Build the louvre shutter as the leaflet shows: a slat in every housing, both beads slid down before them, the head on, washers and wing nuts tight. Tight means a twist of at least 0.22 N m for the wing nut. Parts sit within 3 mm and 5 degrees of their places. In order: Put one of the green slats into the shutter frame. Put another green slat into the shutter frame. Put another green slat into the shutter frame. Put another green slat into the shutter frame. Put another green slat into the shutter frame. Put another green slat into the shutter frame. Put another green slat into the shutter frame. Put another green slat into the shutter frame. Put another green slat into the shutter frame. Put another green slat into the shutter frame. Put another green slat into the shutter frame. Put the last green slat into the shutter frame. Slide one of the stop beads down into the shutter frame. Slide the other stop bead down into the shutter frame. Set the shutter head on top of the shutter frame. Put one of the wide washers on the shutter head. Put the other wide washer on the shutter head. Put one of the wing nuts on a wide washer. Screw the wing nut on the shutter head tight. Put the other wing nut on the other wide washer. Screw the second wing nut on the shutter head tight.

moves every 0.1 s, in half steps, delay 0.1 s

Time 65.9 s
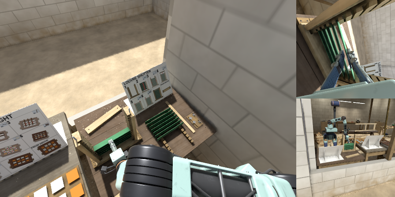C552 R452690316453551572472414542012e502569260

R593514521477504477500e529448538
R598524536475506474500e531456552
R599528541473506472500e532462560
R600530542472504473500e536468565
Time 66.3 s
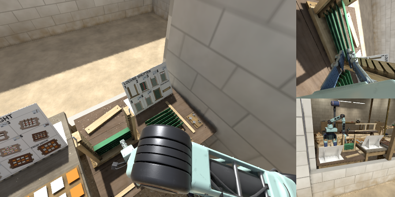C552 R471692318463567564462426555012e508559267

R597530542473504475500
R597528542473504475500
R596526543472504478500
R597524545471502479500
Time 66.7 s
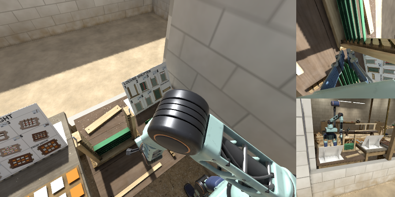C552 R492698326479584549452447570012e516553281

R598524546472502481500
R594522547471502483500
R594520547471500486500
R596518550470500489500
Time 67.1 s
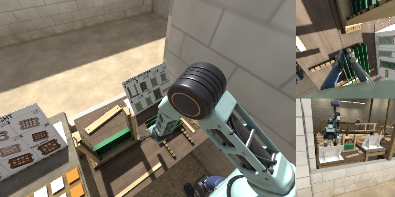C552 R514704335491595530448470580012e527552298

R595518549472500491500
R592518548472500491500
R580524542474500491500
R554532528484500494500
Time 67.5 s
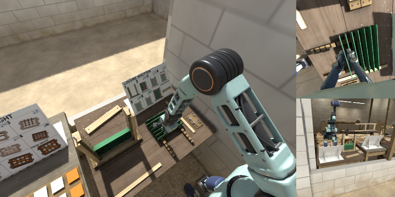C552 R535708345498600508446492584012e543554315

R530530515491500497500
R512516506
hold
hold
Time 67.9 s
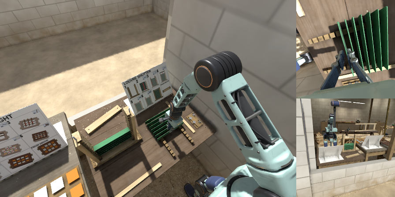C552 R543713350501600499446501584012e548560322

R499514498
R497530500
R497534500
R497528500
